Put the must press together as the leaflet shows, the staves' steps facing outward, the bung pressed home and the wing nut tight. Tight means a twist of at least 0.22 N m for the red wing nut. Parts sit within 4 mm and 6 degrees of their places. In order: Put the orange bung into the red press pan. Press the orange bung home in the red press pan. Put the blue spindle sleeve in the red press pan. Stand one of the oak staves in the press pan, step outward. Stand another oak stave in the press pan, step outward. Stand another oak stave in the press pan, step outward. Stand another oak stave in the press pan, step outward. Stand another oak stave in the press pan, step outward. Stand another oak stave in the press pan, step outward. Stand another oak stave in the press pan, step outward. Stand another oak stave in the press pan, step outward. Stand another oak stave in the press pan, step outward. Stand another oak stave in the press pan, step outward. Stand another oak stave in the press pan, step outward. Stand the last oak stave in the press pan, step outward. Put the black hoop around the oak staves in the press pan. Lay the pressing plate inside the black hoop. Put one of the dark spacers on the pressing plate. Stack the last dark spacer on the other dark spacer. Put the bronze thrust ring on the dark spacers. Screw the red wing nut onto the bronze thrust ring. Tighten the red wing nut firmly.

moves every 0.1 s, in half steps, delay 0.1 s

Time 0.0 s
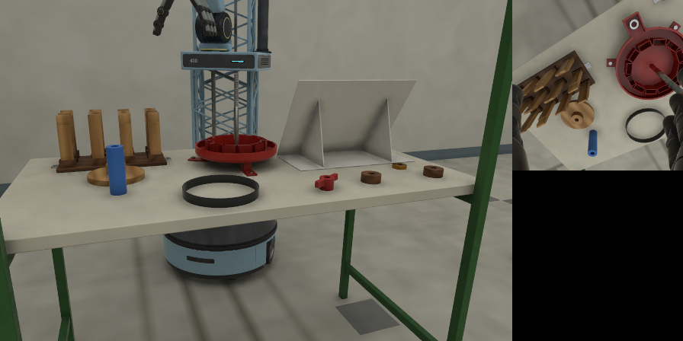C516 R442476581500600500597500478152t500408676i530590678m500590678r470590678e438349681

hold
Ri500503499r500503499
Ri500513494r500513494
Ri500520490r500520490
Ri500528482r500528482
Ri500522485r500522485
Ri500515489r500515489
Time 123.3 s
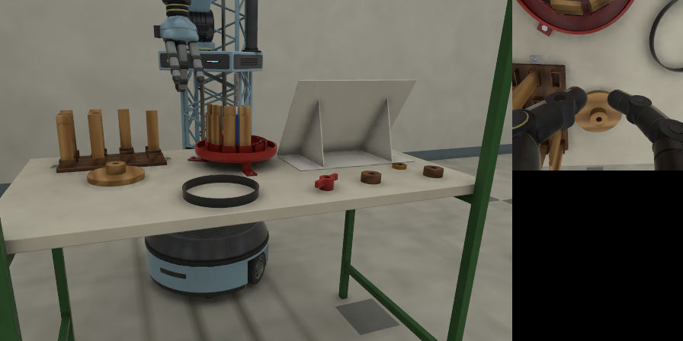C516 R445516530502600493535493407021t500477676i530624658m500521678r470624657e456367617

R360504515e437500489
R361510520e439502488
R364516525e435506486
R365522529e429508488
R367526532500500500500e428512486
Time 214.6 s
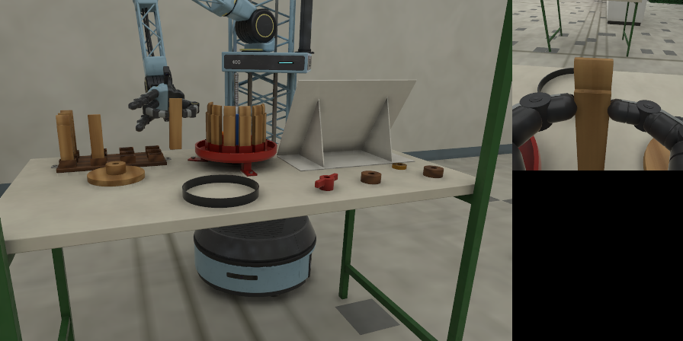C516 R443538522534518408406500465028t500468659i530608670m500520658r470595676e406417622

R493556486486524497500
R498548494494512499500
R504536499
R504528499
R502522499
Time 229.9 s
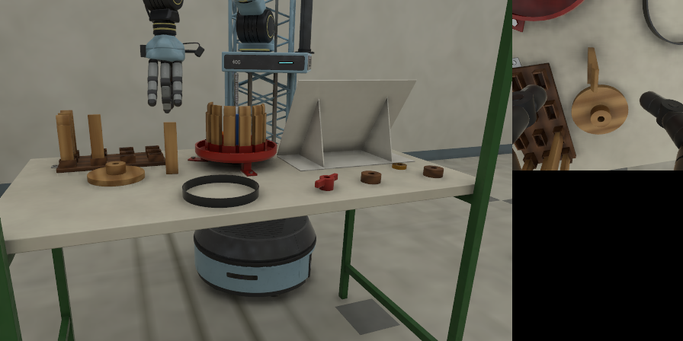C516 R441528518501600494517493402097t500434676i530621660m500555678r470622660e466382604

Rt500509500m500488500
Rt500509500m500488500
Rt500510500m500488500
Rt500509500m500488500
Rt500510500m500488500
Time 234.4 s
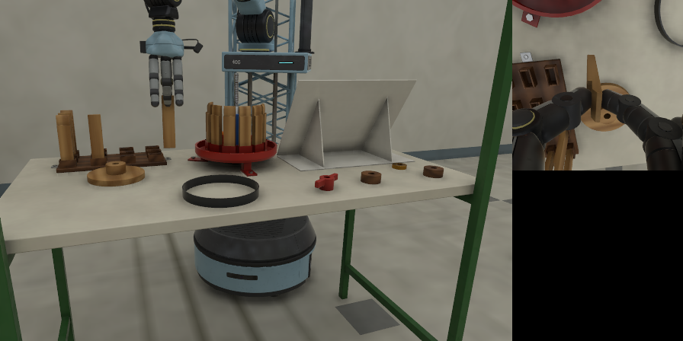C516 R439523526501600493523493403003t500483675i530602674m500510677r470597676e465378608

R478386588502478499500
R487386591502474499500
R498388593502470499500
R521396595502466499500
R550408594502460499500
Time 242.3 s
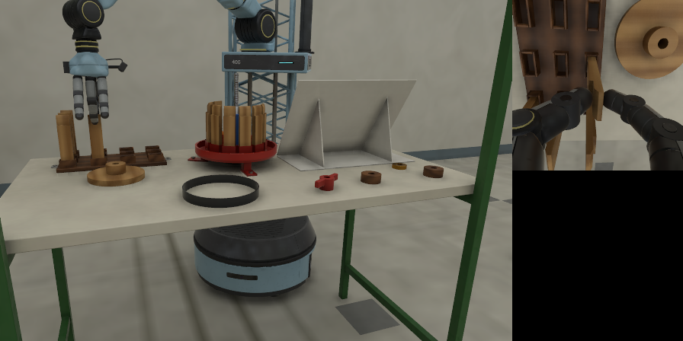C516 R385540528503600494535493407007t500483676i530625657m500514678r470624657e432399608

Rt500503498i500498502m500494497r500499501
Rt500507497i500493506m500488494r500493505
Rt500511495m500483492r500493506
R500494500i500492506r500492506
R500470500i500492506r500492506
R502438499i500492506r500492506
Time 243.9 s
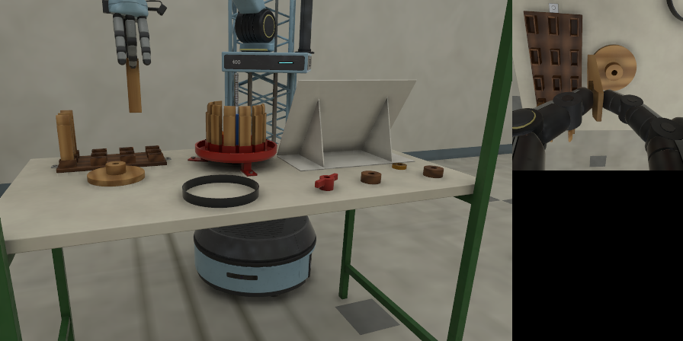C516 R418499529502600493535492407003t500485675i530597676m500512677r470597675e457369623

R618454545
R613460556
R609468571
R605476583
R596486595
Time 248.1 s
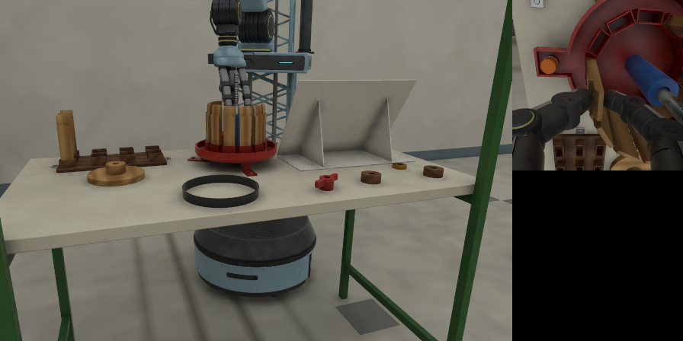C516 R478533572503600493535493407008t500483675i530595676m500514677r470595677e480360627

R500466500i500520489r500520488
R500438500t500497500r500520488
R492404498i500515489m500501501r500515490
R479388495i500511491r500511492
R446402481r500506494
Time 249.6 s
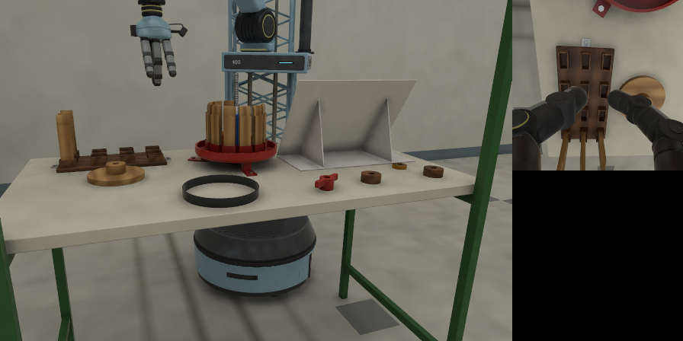C516 R421514553503600494535493407020t500477676i530625657m500521678r470623658e458363632

R371526460
R371526460
R375524459
R374524460
R374524460
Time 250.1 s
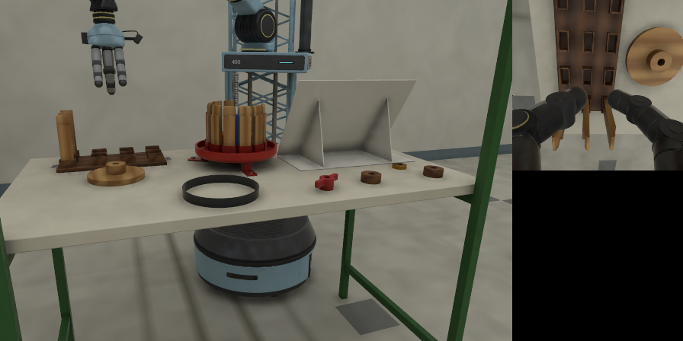C516 R390520543503600494536494407020t500477676i530625657m500521678r470623658e441378622

R376524461
R385524462
R413526472
R444528482
R477520491
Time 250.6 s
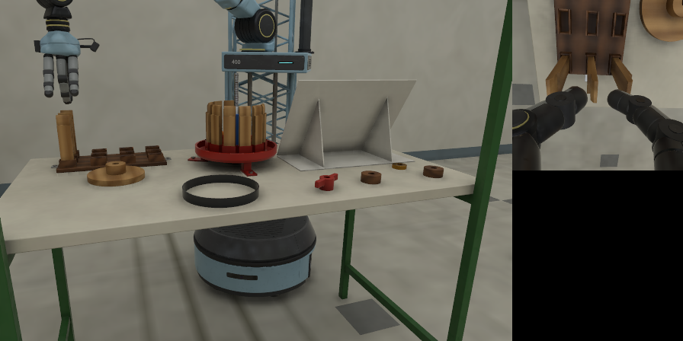C516 R362527534503600494535494407020t500477676i530625657m500521678r470623658e424398616

hold
R502500499
hold
hold
R500524500
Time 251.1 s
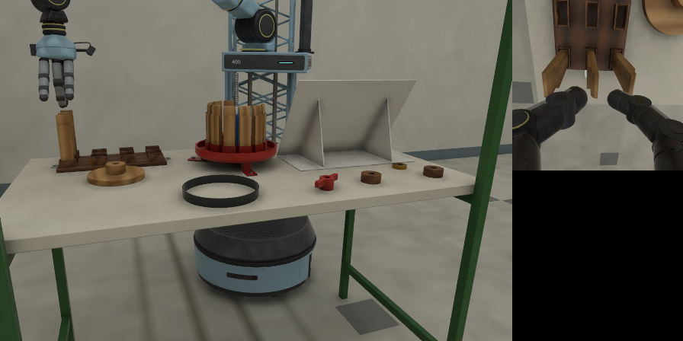C516 R361528534502600494536493407020t500477676i530625657m500521678r470623658e422401615

R500548500t500503500m500498500
R501562502t500506500m500494500
R500550500
R501526502t500506500m500494500
Rt500506500m500494500
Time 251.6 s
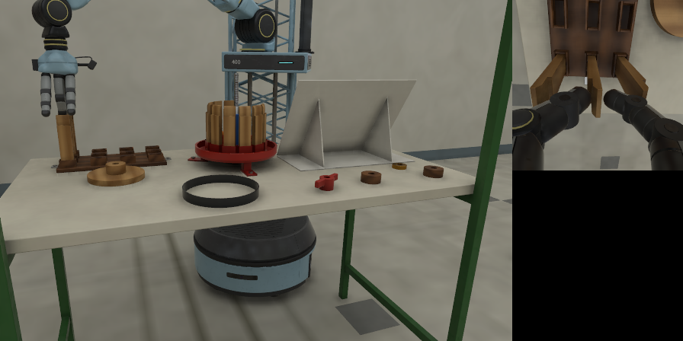C516 R361539534503600494535493407011t500482676i530625657m500516678r470623658e420406613

Rt500506500m500494500
R500500500t500502499m500498499
Rt500505497i500499501m500492496r500500499
Rt500509496i500495504m500485493r500496503
Rt500512495i500492507m500481492r500492506
R502494499t500511495i500492506m500482492r500493506
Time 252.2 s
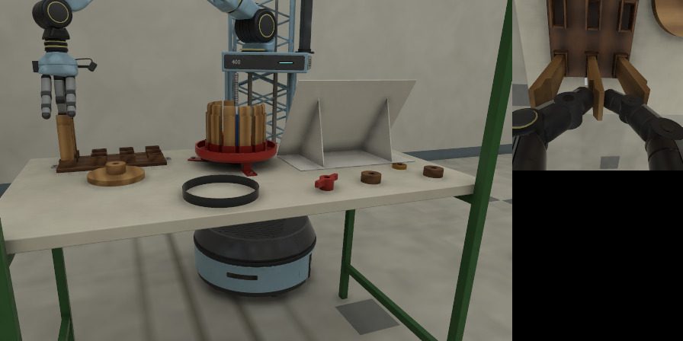C516 R361540534502600494536493407004t500485676i530623658m500513678r470620661e420407612

R502468499t500511495i500492506r500495504
R503438501i500492506r500497502
R513402505i500492505
R532388512500504500500i500492505r500498502
R566400523500508500500i500492505r500497502
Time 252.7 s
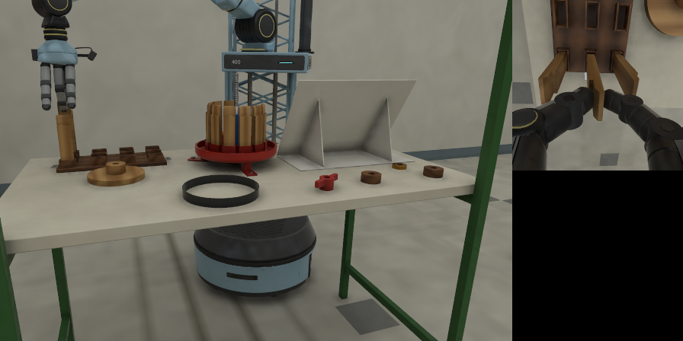C516 R362529534502600493535493407003t500486676i530611668m500512678r470609669e423400615

R598428537502512499500i500492505r500498501
R620454544502512499500i500492504r500499501
R624466547502514499500
R626472547502514499500
R626472547502514499500i500496501
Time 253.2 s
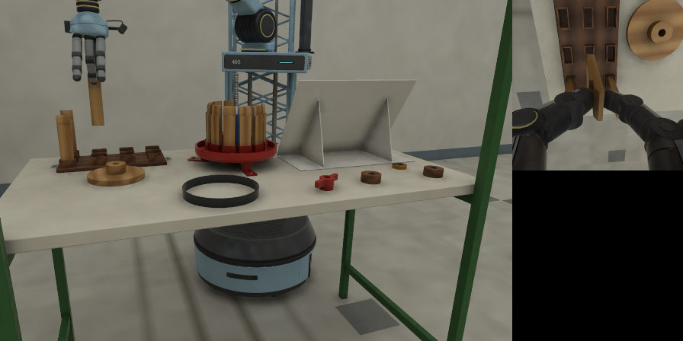C516 R385512543501600493527493404003t500486676i530599675m500512678r470605672e440377624

R626472547502514499500
R626472547502514499500
R625472545502514499500
R625472545503514498500
R626472547501514497500
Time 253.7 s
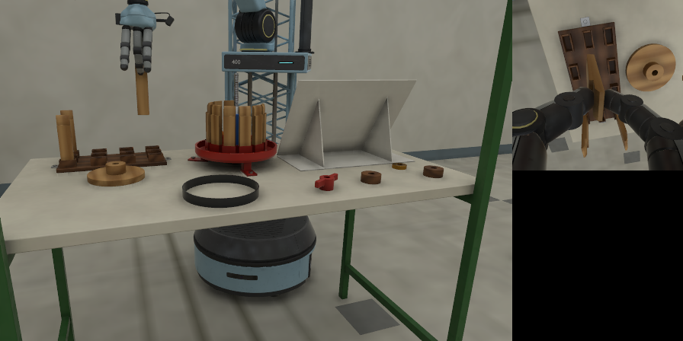C516 R416505555500600492514492401003t500486676i530594676m500512678r470606672e461360635

R626474547501514497500
R626472547502514499500
R625472545503514498500
R625472545502514499500
R624474547502514499500
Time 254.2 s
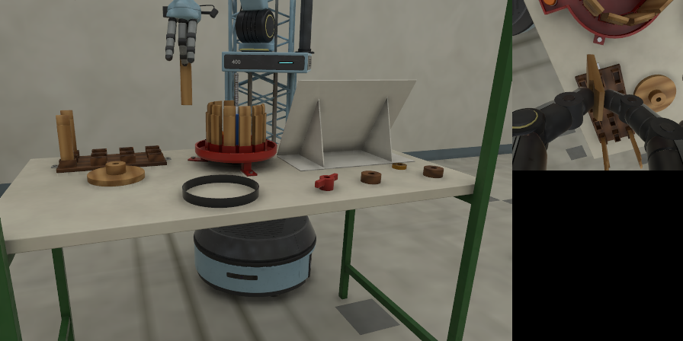C516 R448498566500600492502492400003t500486676i530594676m500512678r470606672e479349649

R625474545502514499500
R624478544502514499500
R618498536502514499500
R606526525502512499500
R574562505502508499500
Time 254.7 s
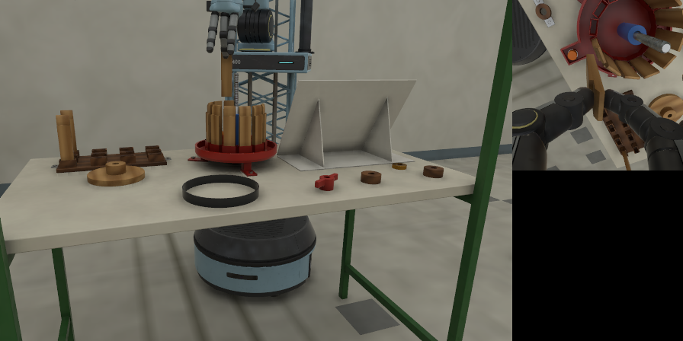C516 R479493578498600492489492401003t500486676i530595676m500512678r470606672e492344664

R543584488501506497500
R515596475
R501596473
R496582476
R495562482
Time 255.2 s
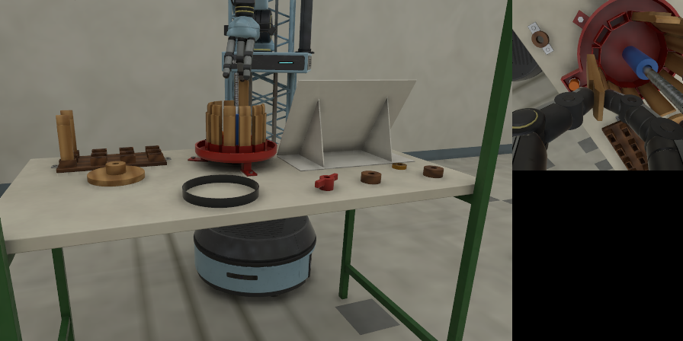C516 R490513575499600494484494401003t500486676i530595676m500512678r470606672e492349646

R497534488
hold
hold
R498498501
hold
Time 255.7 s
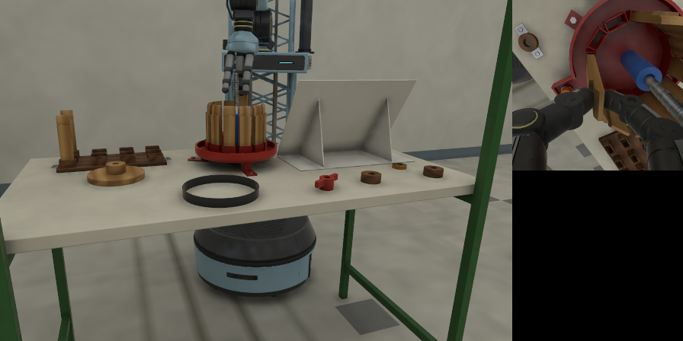C516 R489522573499600493484493402003t500486676i530594676m500512678r470606672e491353636

hold
R499502503498500501500
R499508503
R499514503497502499500
R500520500
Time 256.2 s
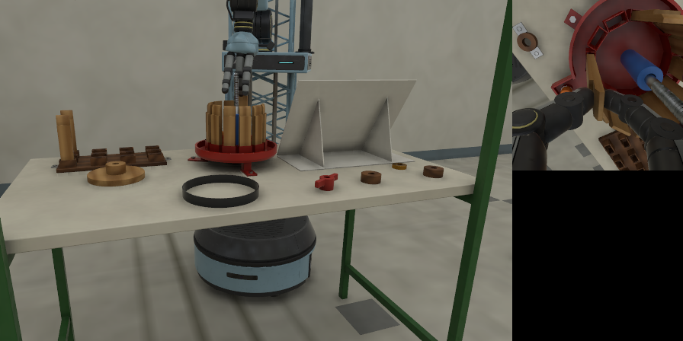C516 R489523573499600492484492402003t500486676i530594676m500512678r470606672e492354636

R500528500
R500534500
R500536500
R500532500
R501524502
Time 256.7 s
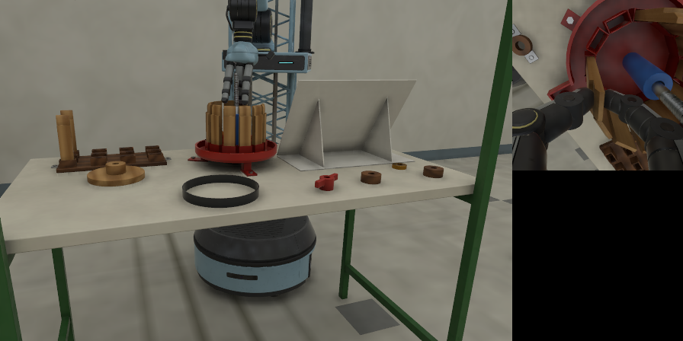C516 R489531573499600492483492402003t500486676i530595676m500512678r470606672e491357629

R500516500
hold
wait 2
Rt500508497m500486494
Rt500503499m500495498r500501500
R500498500t500499500m500501500
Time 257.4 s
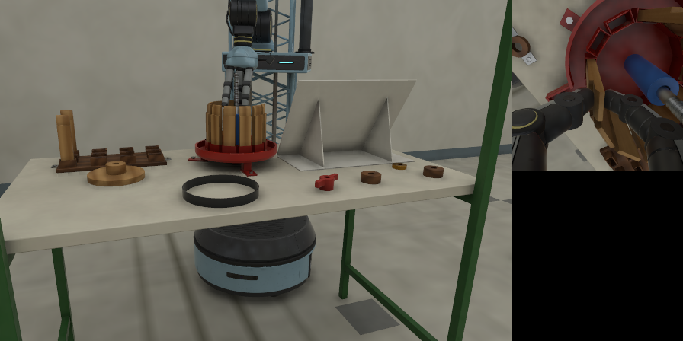C516 R489533573499600491483491402003t500486676i530594676m500512678r470606672e491359626

hold
R500496500t500499500r500500501
Rt500499500m500500499
R500494500t500497500i500502499m500503500r500501500
R500490500t500493500i500511495m500507500r500506496
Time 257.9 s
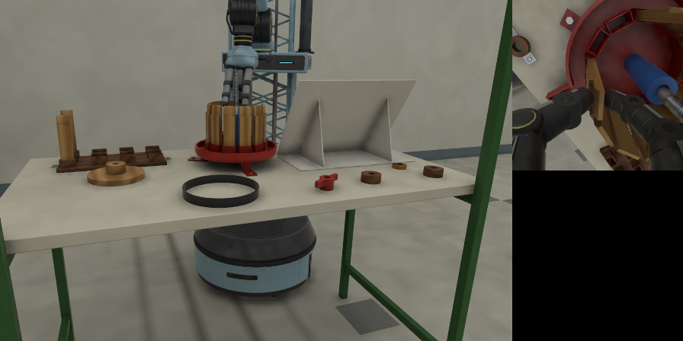C516 R489533573499600491483491402008t500483676i530595676m500515678r470606671e491359627

R500464500t500493500i500516491m500507500r500512491
R497432499t500495500i500521488m500504500r500513491
R491396497500498500500i500519487r500510492
R474382491501496502500i500514490r500509493
R436404473503492501500r500507494
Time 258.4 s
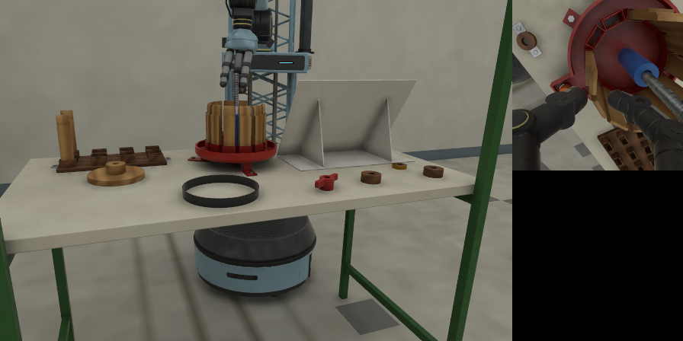C516 R488517573499600491484491402021t500477676i530618662m500521678r470619662e491352638

R401440458502488499500i500504497
R375484447502486499500
R366510446502484499500i500501499
R367524447500484500500
R366526446500484500500
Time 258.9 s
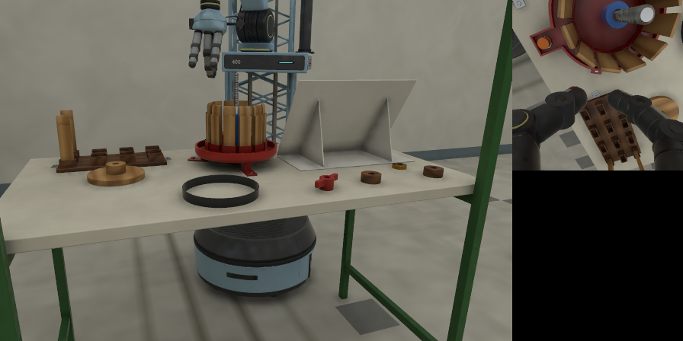C516 R462508562500600492496492400021t500477676i530623658m500521678r470624658e481352643

R367524447498486501500
R369524446498484501500
R369526446498484501500
R367526447499484503500
R367524447499486503500
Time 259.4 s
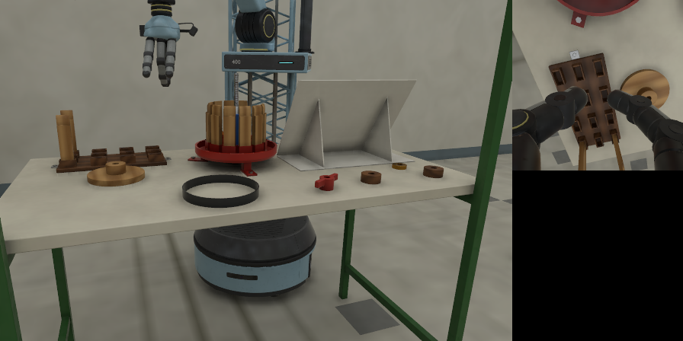C516 R429514548502600493510493401021t500477676i530623658m500521678r470624658e461363630

R369522446498486501500
R367524447498484501500
R367526447498484501500
R369524446498484501500
R369524446498484501500
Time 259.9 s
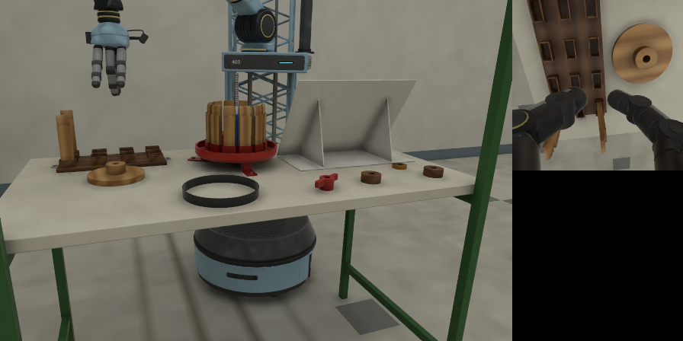C516 R396520535503600494523493403021t500477676i530623658m500521678r470624658e441380620

R370524448498484501500
R380526451498486501500
R408528461497490502500
R440528476498494504500
R473518489
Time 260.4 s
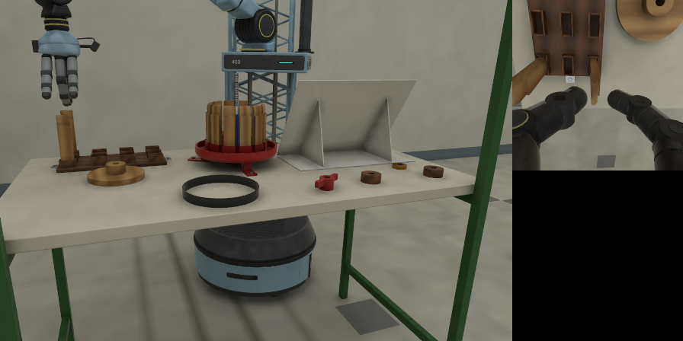C516 R367527523504600494535493407021t500477676i530623658m500521678r470624658e423403613

R494506495
R502500499498500501500
hold
hold
R500526500
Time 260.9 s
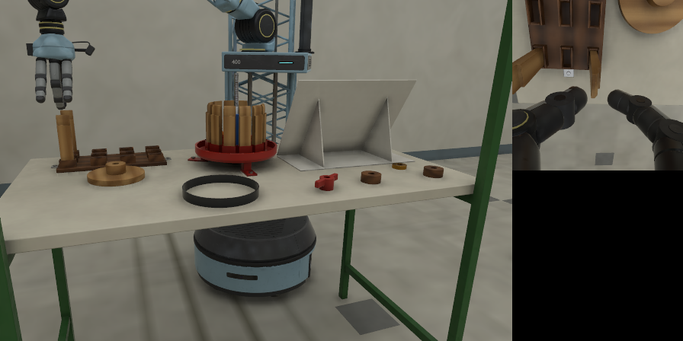C516 R365528522503600494536493407021t500477676i530623658m500521678r470624658e421407612

R500550500t500502500m500498500
R500562500t500505500m500495500
R499548498m500495500
R500526500t500505500m500495500
R500510500t500505500m500495500
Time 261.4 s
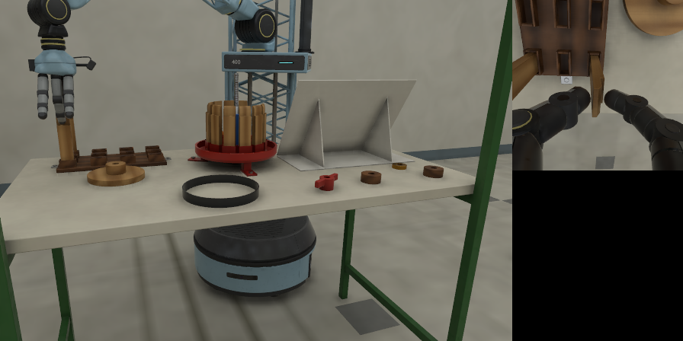C516 R365539522503600494535493407013t500481676i530623658m500517678r470624658e419412609

Rt500505500m500495500
Rt500505500m500495500
Rt500502499m500497498
Rt500505497i500499501m500490495r500498501
Rt500509495i500495504m500484492r500494505
R500494500t500511495i500491507m500483492r500491507
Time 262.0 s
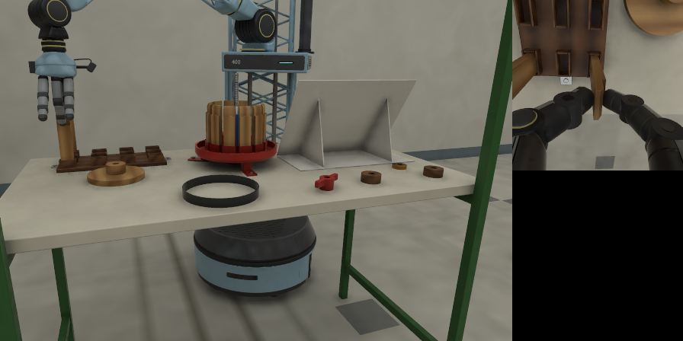C516 R365540522502600493536493407005t500484676i530623659m500513678r470623658e419412609

R500468500i500491507r500492506
R503434501i500492506r500495504
R512398504500494500500i500492505m500484493r500498501
R528382510500488500500i500492505
R555388521500476500500i500492505r500500499
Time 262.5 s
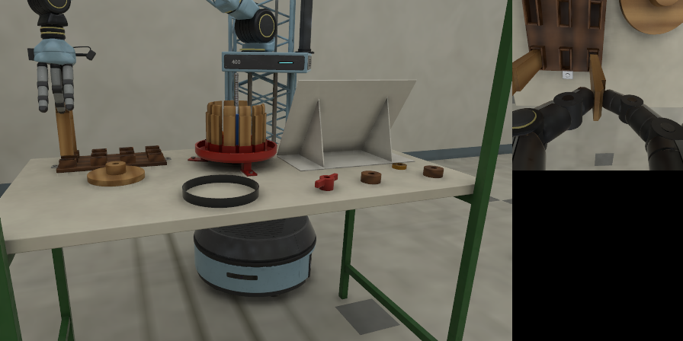C516 R366529522502600493537493407003t500485675i530611668m500512677r470608670e421406612

R586406534502464499500i500492505
R609426542502454499500
R617436544502450499500
R621444546502448499500
R622448545502448499500
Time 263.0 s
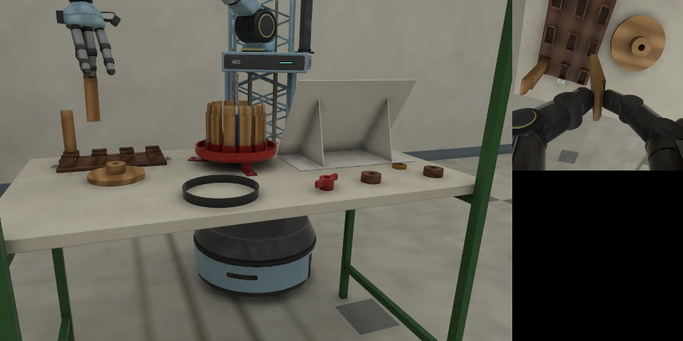C516 R387506531504600494564493423003t500485675i530601674m500512677r470602674e432382624

R624454547503448498500
R624456547502446496500
R625460548501446497500
R626462547502446499500
R629466548502446499500
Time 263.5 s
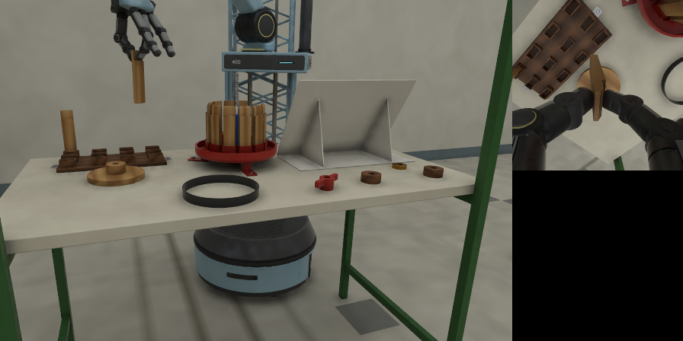C516 R417495542506600496591493460003t500485675i530600674m500512677r470602674e446365638

R631470546503446498500
R627476549502446496500
R630480549501444497500
R632486548501444497500
R632490548502444499500
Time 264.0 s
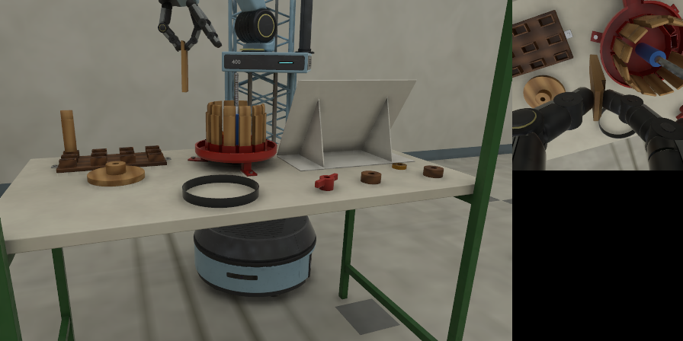C516 R449488555506600500600494506003t500485675i530600674m500512677r470602674e460354650

R632494548502444499500
R632498548502444499500
R632504548501444497500
R629512548501446497500
R616534542502450499500
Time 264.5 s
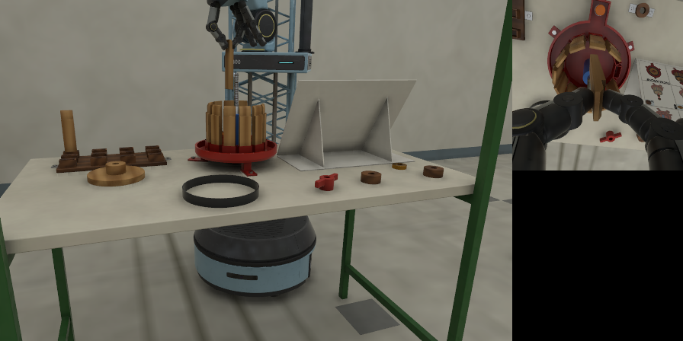C516 R482487567505600503585494552003t500485675i530600674m500512677r470602674e473348657

R600558533502456499500
R567582517502468496500
R535596505501482497500
R507602496501492497500
R497600492
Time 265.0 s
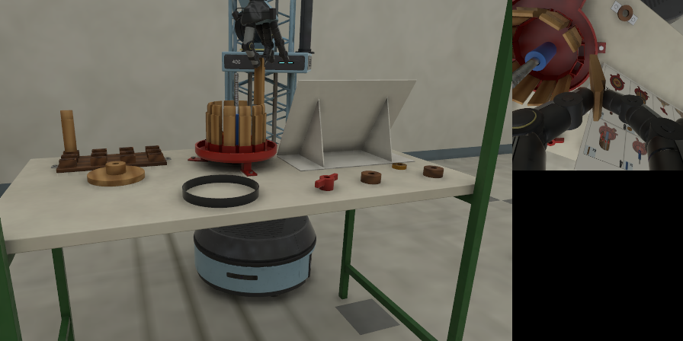C516 R503502574504600505564493577003t500485675i530600674m500512677r470602674e473351647

R493586490
R493566493
R495536496
R497512499498500501500
hold
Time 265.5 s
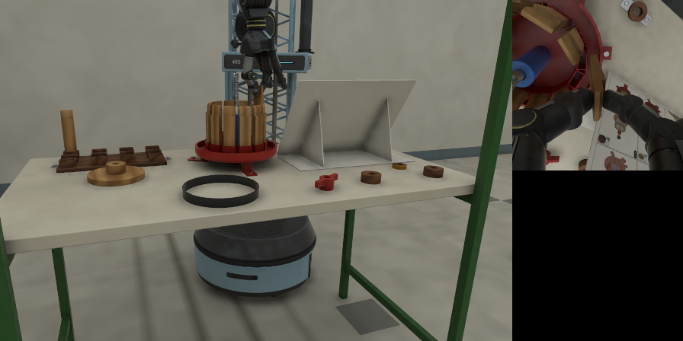C516 R502522573505600506563492577003t500485675i530600674m500512677r470602674e467361631

R500498500
hold
hold
R487502485
R478506471503502501500
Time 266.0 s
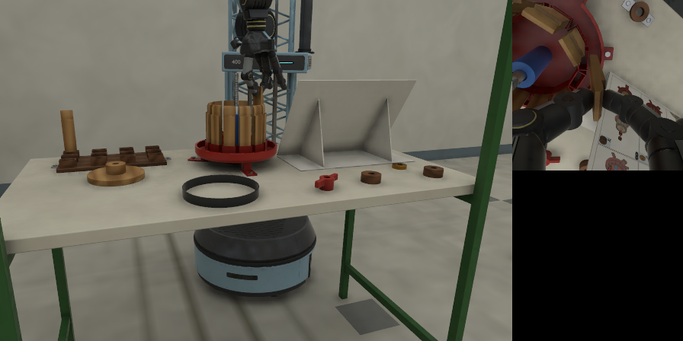C516 R502522572504600506563493578003t500485675i530600674m500512677r470602674e467360631

R479510473
R492512488
R500512500
R499518503
R498526501
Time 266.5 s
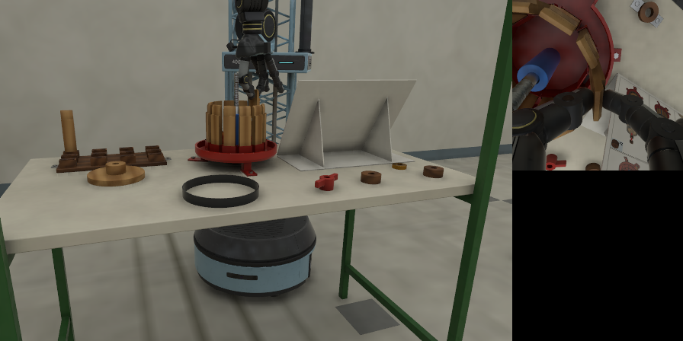C516 R499524568504600507564492577003t500485675i530600674m500512677r470602674e465363627

R500532500
R502534499
R500534500
R500526500
R501516502
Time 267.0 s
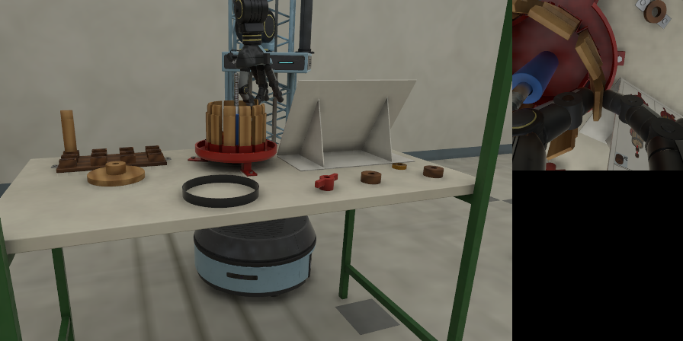C516 R499533568504600507563492577003t500485675i530600674m500512677r470602674e465367621

hold
hold
hold
Rt500508497i500499500m500488495r500505497
R500500500t500503499m500496499r500502499
R500498500t500499500i500501500m500501500r500501500
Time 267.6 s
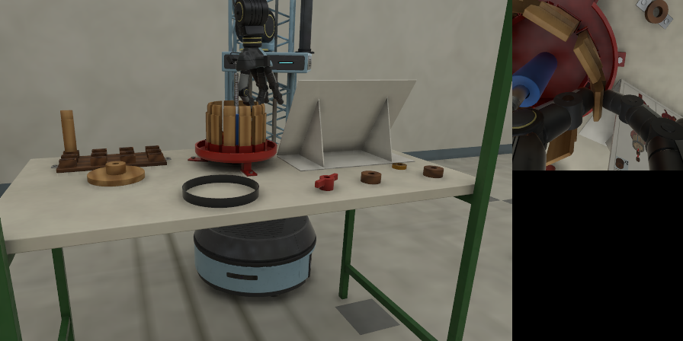C516 R499534568504600507564492577003t500485675i530599675m500512677r470603673e465368620

Ri500501500r500499501
R500498500t500499500
R499496498t500499500m500500499
R499494498t500496500i500504497m500503500r500504498
R500488500t500493500i500511493m500507500r500509494
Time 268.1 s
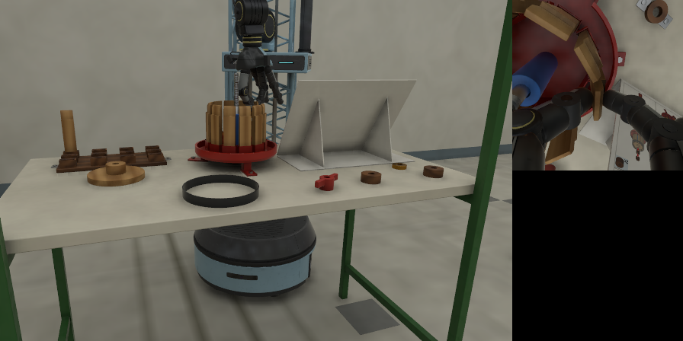C516 R499533568504600507563492577008t500483675i530600674m500514677r470601675e465368620

R500466500i500517489r500511493
R498436501i500515489r500515489
R493402500500502500500i500512491r500514489
R481382501500508500500t500497501r500512490
R451384499500520500500i500509492
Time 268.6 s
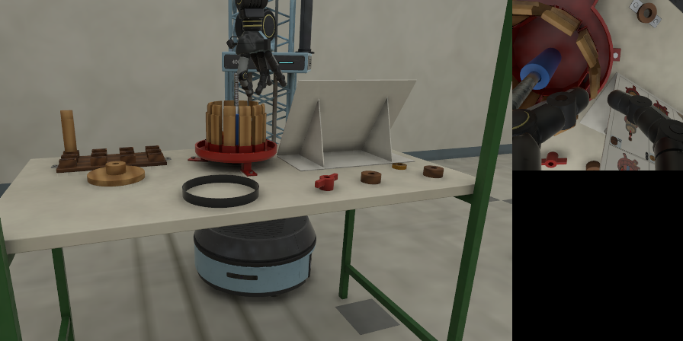C516 R498519569504600506564493576019t500478675i530618663m500521678r470619662e465362629

R421402505502532499500i500505496
R392434505502542499500t500499500i500503497
R374462506502550499500t500501500i500502498r500501499
R364482503502554499500t500501500
R361490502500556500500
